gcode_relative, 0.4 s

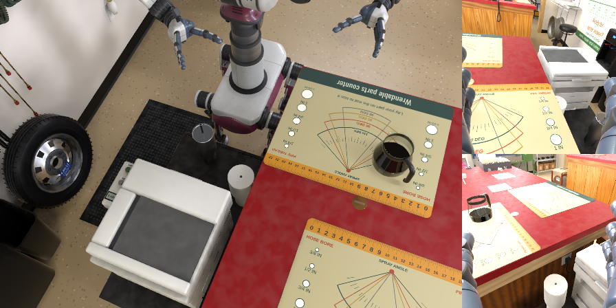R 437 15 727, 51 86 -7, 86 -51 5, 126, tips 0 -75 145, 23 74 147, 0 74 147, -23 74 147. L 221 488 722, 97 -23 -7, -22 -97 7, 126, tips 0 76 145, 23 -74 147, 0 -74 147, -23 -74 147. Camera 1240 551 1810, -40 -24 -89, -38 92 -8

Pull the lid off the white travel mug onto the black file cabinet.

T2 G91 G1 X4.8 Y-5.0 Z-6.0 A-1.7 B1.8 C-1.8 S126.1
